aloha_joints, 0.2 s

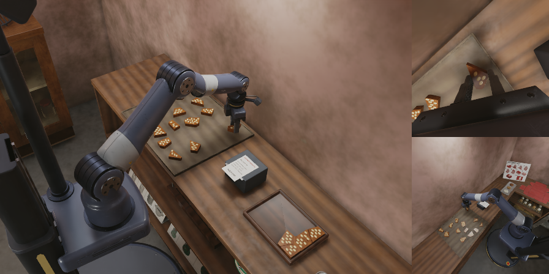R joints -16 65 49 0 66 31, 651 170 67, 0 0 -100, -26 -97 0, 34. Torso joints 497. Base. Camera -22 -787 1130, 35 63 -69, 87 -49 0
[-0.280, 1.131, 0.853, -0.003, 1.154, 0.541, 0.31, 0.497, 0.000, 0.000, 0.000]

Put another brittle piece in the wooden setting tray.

[-0.254, 1.068, 0.895, -0.004, 1.176, 0.541, 0.27, 0.497, 0.000, 0.000, 0.000]
